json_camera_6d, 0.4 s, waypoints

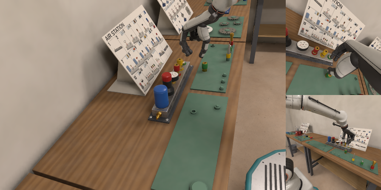R 231 -189 1055, 13 80 59, -78 -28 56, 40, tips 22 36 176, 33 97 178, 9 97 178, -14 57 94, -30 55 84. Base. Camera 598, -13 -80 -58
{"arm": {"position": [0.231, -0.189, 1.055], "rotation": [-0.616, 0.529, -0.584, -0.777, -0.284, 0.562], "gripper": 0.040, "thumb": [0.022, 0.036, 0.176], "index": [0.033, 0.097, 0.178], "middle": [0.009, 0.097, 0.178], "ring": [-0.014, 0.057, 0.094], "little": [-0.030, 0.055, 0.084]}, "base": [0.000, 0.000, 0.000]}

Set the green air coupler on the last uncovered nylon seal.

{"arm": {"position": [0.279, -0.181, 1.070], "rotation": [-0.386, 0.579, -0.718, -0.914, -0.132, 0.385], "gripper": 0.040, "thumb": [0.022, 0.036, 0.176], "index": [0.033, 0.097, 0.178], "middle": [0.009, 0.097, 0.178], "ring": [-0.014, 0.057, 0.093], "little": [-0.029, 0.055, 0.084]}, "base": [0.000, 0.000, 0.000]}
